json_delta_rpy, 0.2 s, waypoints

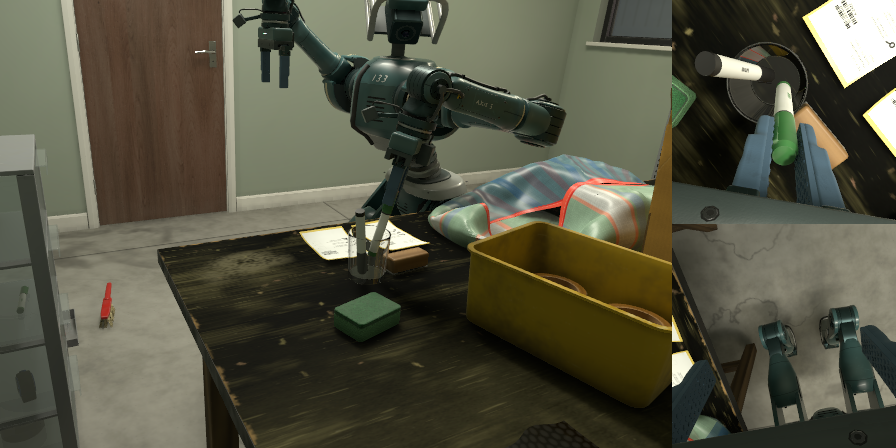R 414 41 314, 0 0 -100, 0 -100 0, 110. L 374 525 157, 22 -8 -97, -75 -65 -12, 17. Camera 905 1284 450, -45 -82 -36, -88 46 5

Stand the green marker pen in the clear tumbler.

{"right": {"position": {"x": 0.1, "y": -0.1, "z": 0.0}}, "left": {"position": {"x": -2.1, "y": 13.4, "z": 75.1}, "rotation": {"roll": 8.0, "pitch": -3.0, "yaw": -2.2}, "grip": 0.00}}
